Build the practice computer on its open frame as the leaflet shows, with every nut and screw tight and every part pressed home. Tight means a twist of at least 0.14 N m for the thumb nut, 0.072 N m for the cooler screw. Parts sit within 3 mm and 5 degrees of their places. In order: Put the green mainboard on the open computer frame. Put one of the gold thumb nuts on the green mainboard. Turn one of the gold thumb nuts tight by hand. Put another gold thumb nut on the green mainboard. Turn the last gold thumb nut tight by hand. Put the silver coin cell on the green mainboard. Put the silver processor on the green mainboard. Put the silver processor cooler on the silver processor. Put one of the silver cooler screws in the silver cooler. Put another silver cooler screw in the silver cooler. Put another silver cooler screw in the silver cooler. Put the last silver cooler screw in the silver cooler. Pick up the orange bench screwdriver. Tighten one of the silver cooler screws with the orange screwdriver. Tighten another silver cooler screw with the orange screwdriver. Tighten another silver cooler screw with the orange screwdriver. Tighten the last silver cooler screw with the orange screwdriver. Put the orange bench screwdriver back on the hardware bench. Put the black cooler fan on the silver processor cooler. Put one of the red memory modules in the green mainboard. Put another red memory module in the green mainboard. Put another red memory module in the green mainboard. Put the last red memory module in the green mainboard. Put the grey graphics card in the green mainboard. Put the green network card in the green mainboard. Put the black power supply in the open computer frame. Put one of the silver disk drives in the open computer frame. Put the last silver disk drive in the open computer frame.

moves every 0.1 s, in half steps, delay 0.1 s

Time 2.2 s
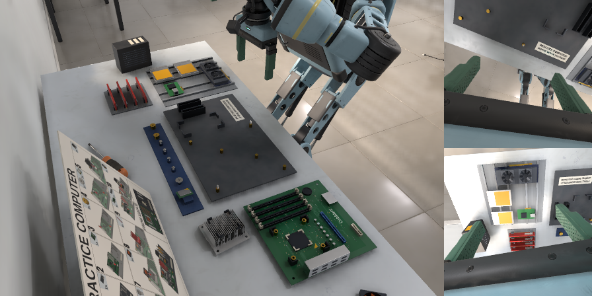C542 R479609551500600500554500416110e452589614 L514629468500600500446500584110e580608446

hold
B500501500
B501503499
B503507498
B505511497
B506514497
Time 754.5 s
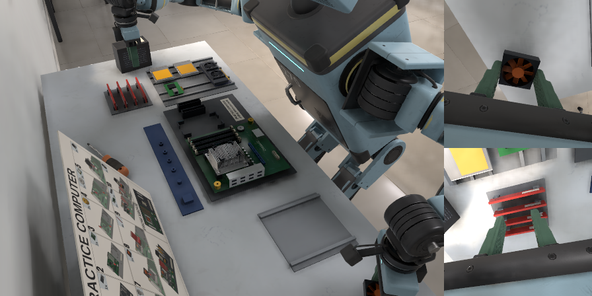C542 R420653524500600500540499408040e466616584 L566671334500600500520500598050e639623357

L481450526500494500500
L470462539500490500500
L457474552500488500500
L448486562502486499500e459490464
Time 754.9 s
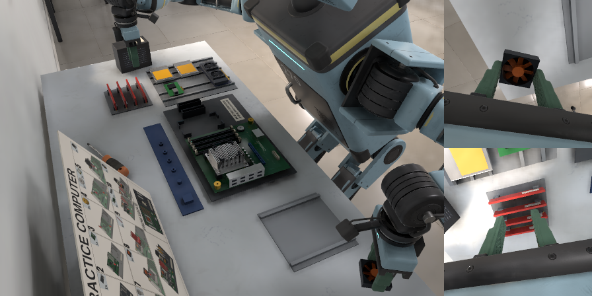C542 R421653524500600500540500408040e466616584 L560661341500600500515500599049e634621352

L447492567502486499500
L447494567500486500500
L449492566501486502500
L448492564501486502500
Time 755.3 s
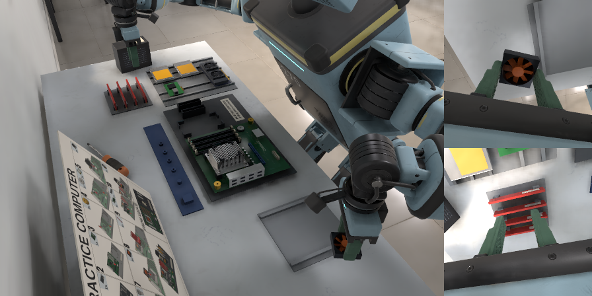C542 R420653524500600500540500408040e466616584 L549659356501600500504500600049e622617344

L448492564501484502500
L447494567502484499500
L446492565502486499500
L444492566501486502500
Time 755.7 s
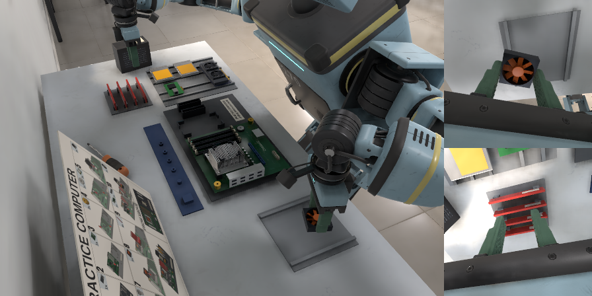C542 R420653524500600500540500408040e466616584 L538658371501600500492500600049e603611336

L445494568501484502500e398468482
L448494569501484502500
L451492569500486500500
L451492569500486500500e393468504
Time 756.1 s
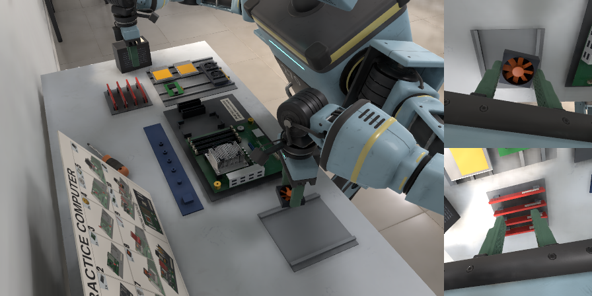C542 R420653524500600500540500408040e466616584 L526656386500600500481500598049e579605333

L447490567501484502500
L447490567501484502500
L446490570503486501500
L448492569502486499500e402474536
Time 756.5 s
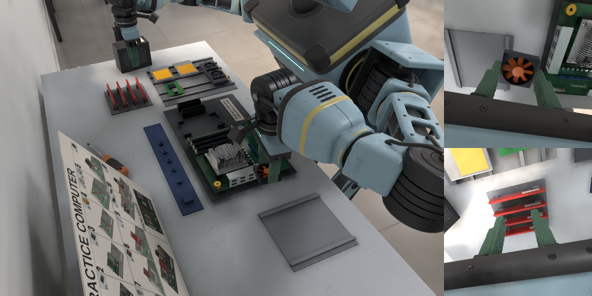C542 R420653524500600500540500408040e466616584 L515654401500600500470500595049e556599338

L449498566500488500500
L449504566501490502500
L454514563501492502500
L460520557501494502500e434498545
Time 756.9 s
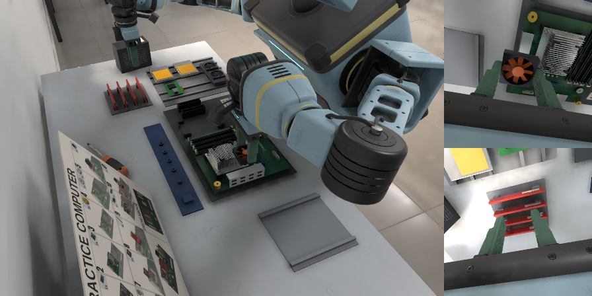C542 R420653524500600500540500408040e466616584 L504654416500600501461500592049e536596348

L467526550
L472528543
L477526535
L482522527500500500500
